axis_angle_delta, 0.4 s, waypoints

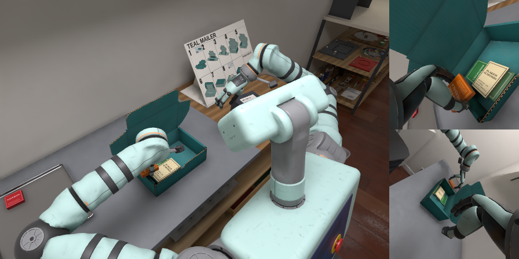R 444 -236 1043, 28 9 -96, 17 98 14, 36, tips 12 15 104, 17 64 105, 4 64 105. L 483 94 956, 0 4 -100, -98 18 0, 54, tips 13 -7 105, 18 -73 105, 4 -73 105. Base. Camera 23 332 1575, 52 -51 -68, -70 -71 0

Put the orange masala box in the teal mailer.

right position: 0.0 0.0 0.0; rotation: 0.58 -0.75 0.31 0.1; gripper: 3.6; thumb: 0.0 0.0 0.0; index: 0.0 0.0 0.0; middle: 0.0 0.0 0.0
left position: 1.0 -14.3 -1.7; rotation: -0.03 -0.01 1.00 6.6; gripper: 3.9; thumb: 0.1 -1.0 0.0; index: 0.0 0.7 0.0; middle: 0.0 0.3 0.0
base: 0.0 0.0 0.0
